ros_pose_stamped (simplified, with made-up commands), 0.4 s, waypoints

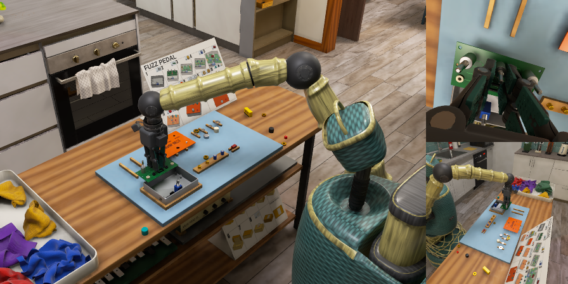R 670 256 102, 1 0 -100, 4 -100 0, 16. Base. Camera -418 999 1080, 60 -56 -57, -68 -73 0
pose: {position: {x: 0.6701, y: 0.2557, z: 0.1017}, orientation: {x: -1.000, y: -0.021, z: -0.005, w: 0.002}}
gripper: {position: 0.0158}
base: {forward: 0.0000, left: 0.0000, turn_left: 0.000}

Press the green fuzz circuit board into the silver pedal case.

pose: {position: {x: 0.6238, y: 0.2481, z: 0.0969}, orientation: {x: -1.000, y: -0.017, z: -0.002, w: -0.001}}
gripper: {position: 0.0002}
base: {forward: -0.0001, left: 0.0000, turn_left: 0.000}
